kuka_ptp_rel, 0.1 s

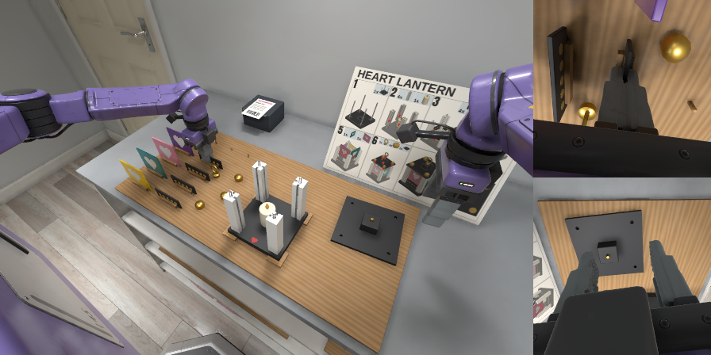R joints 113 53 62 83 74 99 -106, 566 -346 192, 0 0 -100, -98 -19 0, 55. L joints 70 44 97 81 47 98 98, 567 253 37, 0 0 -100, 100 1 0, 3. Torso joints 781. Base. Camera 173 -265 580, 55 41 -73, 55 -83 -5

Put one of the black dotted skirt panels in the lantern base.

L: PTP_REL {A1 0.56, A2 0.20, A3 0.00, A4 0.46, A5 0.04, A6 0.67, A7 -0.09}
L: GRIP(0.0)
